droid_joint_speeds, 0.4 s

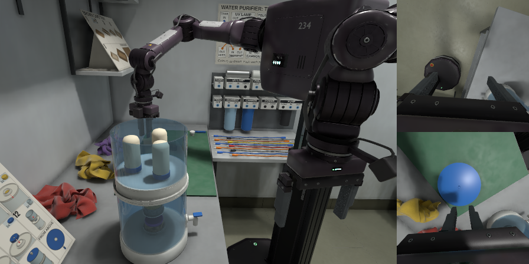R joints 102 59 -125 95 -65 5 93, 474 -357 978, 0 1 -100, -52 85 1, 26. L joints 124 66 -135 123 -72 4 -148, 383 298 1046, 0 0 -100, 94 -33 0, 110. Torso joints 856. Base. Camera 726 469 1322, -48 -80 -36, -86 50 3

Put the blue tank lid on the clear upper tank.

[-0.56, -0.07, 0.02, -0.36, 0.45, -0.10, -0.21, 0.77, 0.02, 0.00, 0.01, 0.01, -0.02, 0.02, 0.00, 0.00, -0.009, 0.000, 0.000, 0.000]
